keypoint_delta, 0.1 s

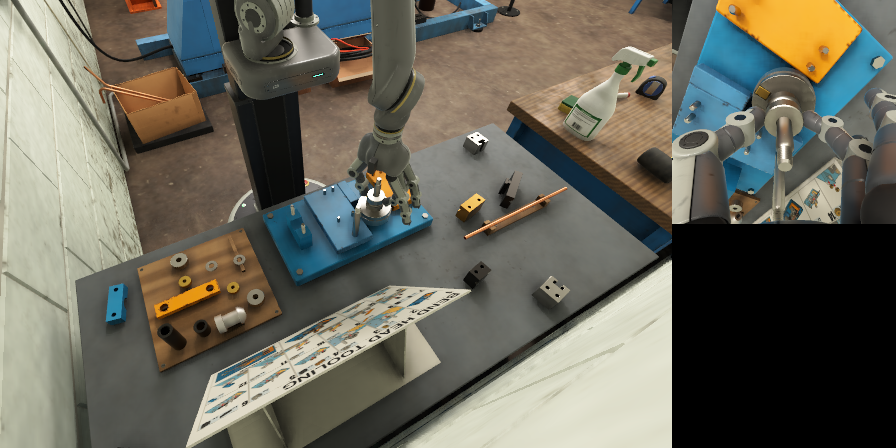R 112 628 551, -1 100 -3, 86 -1 -50, 38, tips 0 -32 176, 30 94 177, 0 29 178, -30 94 176. Base. Camera 729, 2 81 59, 100 -2 0

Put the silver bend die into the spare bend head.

R501498501495500502503500497t500499500i500501500m500502500r500500500 B500500500
